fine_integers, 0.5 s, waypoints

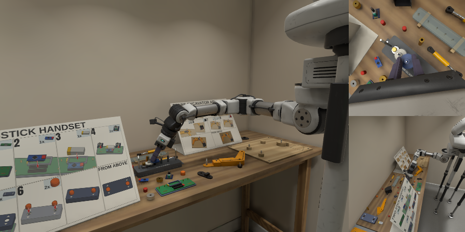R 679 384 61, 31 40 -86, 79 -61 0, 26. Base. Camera -87 680 379, 87 -46 -17, -47 -88 -3
67857,38373,6131,-25349,-12458,-6906,2578,0,0,0

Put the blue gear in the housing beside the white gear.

67857,38373,8631,-25414,-12493,-6788,2695,3,-70,2
